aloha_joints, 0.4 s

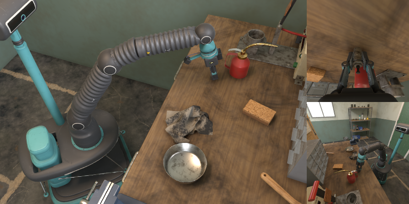R joints 19 25 55 0 85 -1, 670 -209 849, 25 -8 -97, 31 95 0, 23. Torso joints 148. Camera 135 -962 1804, 19 59 -78, 93 -37 -5
[0.331, 0.441, 0.954, 0.004, 1.485, -0.013, 0.24, 0.148]

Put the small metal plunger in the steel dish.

[0.353, 0.500, 0.702, 0.003, 1.676, -0.009, 0.00, 0.148]
